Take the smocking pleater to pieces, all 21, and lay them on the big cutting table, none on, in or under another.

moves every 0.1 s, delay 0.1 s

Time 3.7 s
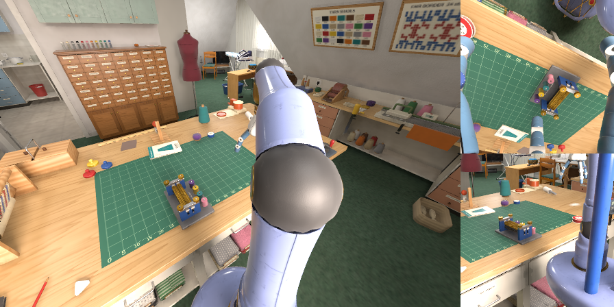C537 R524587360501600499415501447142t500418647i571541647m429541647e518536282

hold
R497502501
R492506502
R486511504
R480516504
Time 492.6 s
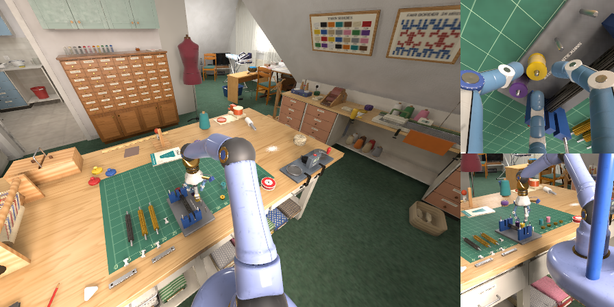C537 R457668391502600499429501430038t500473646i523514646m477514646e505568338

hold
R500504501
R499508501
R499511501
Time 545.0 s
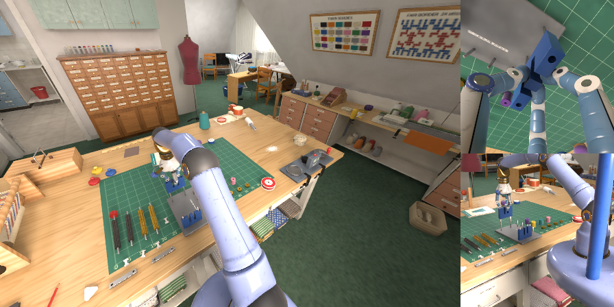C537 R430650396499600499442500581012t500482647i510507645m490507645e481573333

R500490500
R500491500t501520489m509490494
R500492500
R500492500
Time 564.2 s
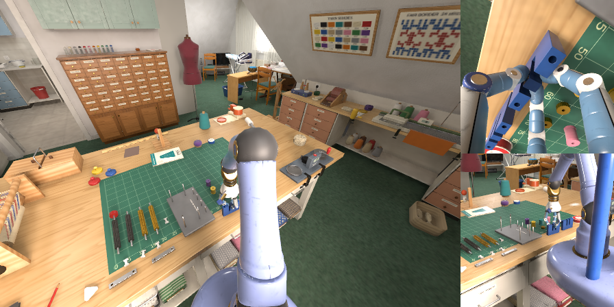C537 R499675379500600496447503585013t500481646i512506644m489505644e514554324

R500500500
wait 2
Rt500515493i495491496m503495498
Rt500505498i498497499m501497500
Rt500499500i501500500m499500500
Rt500499500i501500500m498500500
Rt500499500i502501500m498501500
Rt500498500i503501500m497501500
Rt500495500i508504501m492504501
Rt500488499i515508501m485508501
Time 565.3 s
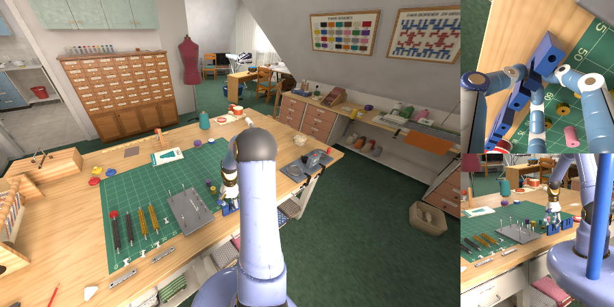C537 R499675379500600496447503585019t500478647i514508644m487507644e514554324

Rt500490500i514508502m485508502
Rt500495500i509505501m491506502
Ri503502501
hold
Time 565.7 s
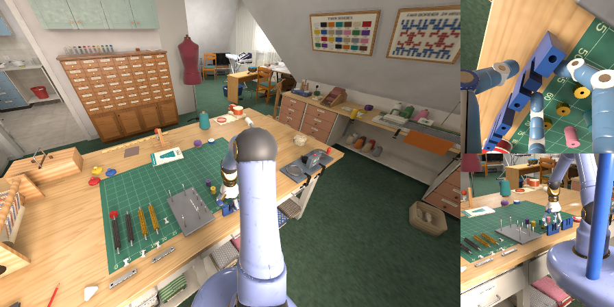C537 R499675379500600496447503585046t500468646i527515646m473515646e514554324

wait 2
R500496500
R500492500
R499485500
R500478501
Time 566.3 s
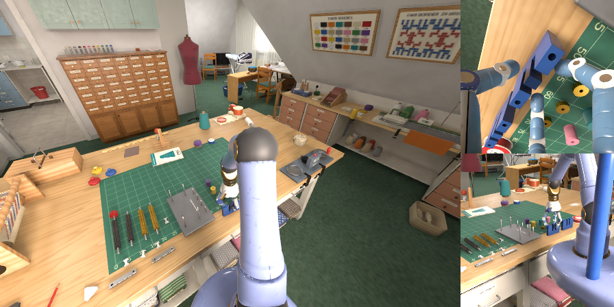C537 R499672379500600496447503585046t500469647i527515646m473516647e514552322

R504470502
R511466502500501500500
R523468502500502500500
R533472501500503500500
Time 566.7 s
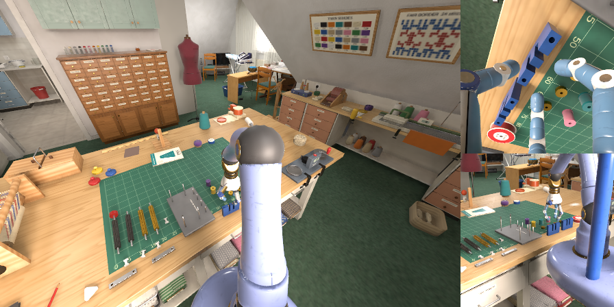C537 R502659380500600497448503585046t500469647i527515646m473516647e516547315

R538475501500503500500
R540477502500503500500
R541478502500504500500
R541479502501504500500
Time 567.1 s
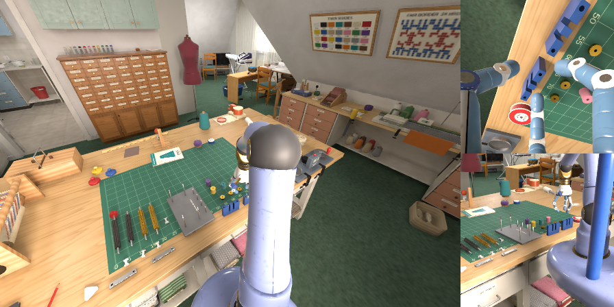C537 R519649380500600498452502588046t500469647i527515646m473516647e521545310

R540480503501503500500
R541479504500503500500
R542479504500504500500
R541480502500504499500
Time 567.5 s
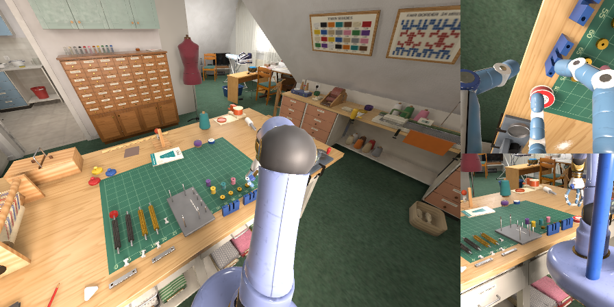C537 R536640382499600498457501590046t500469647i527515646m473516647e526544307

R539480501500503499500
R536481502500503500500
R531485502500503500500
R526489501
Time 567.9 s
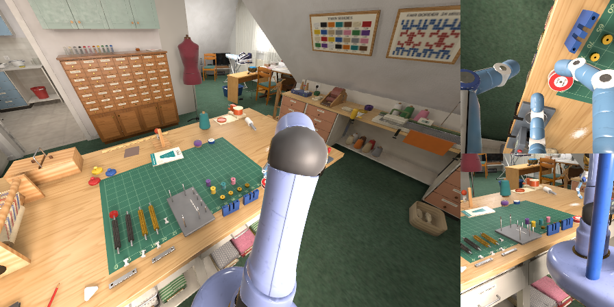C537 R553631382499600499461501592046t500469647i527515646m473516647e530545308

R518492500500501500500
R511494500
R506497500501501499500
hold
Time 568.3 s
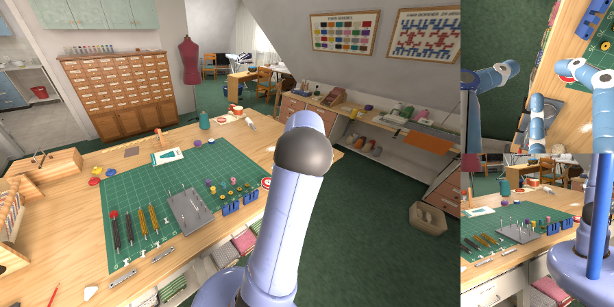C537 R560628382499600499463501593046t500469647i527515646m473516647e532545308

hold
hold
hold
hold
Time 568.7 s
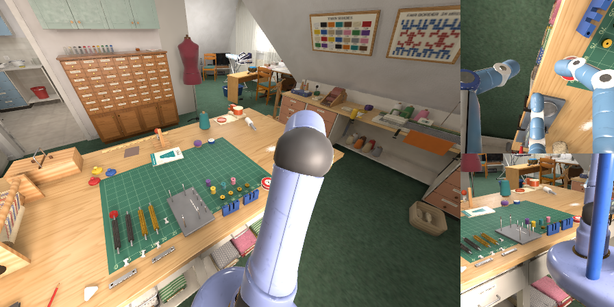C537 R560628382499600499463500593046t500469647i527515646m473516647e532545308

hold
hold
hold
hold
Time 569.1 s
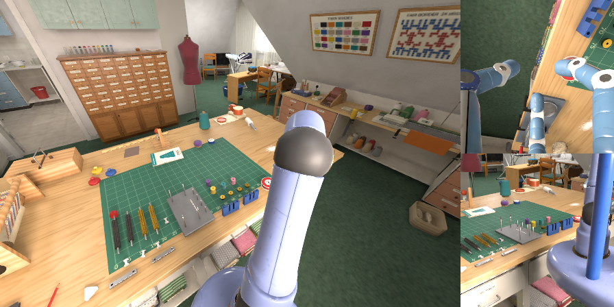C537 R560628382499600499463500593046t500469647i527515646m473516647e532545308

hold
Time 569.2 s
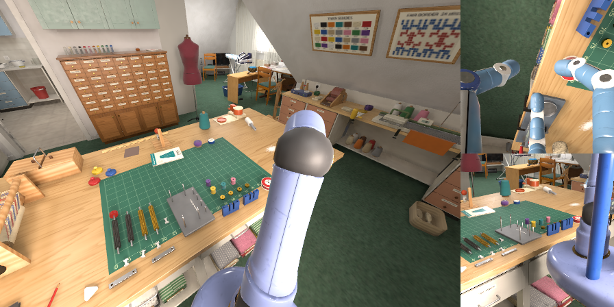C537 R560628382499600499463500593046t500469647i527515646m473516647e532545308

hold
hold
hold
hold
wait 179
done
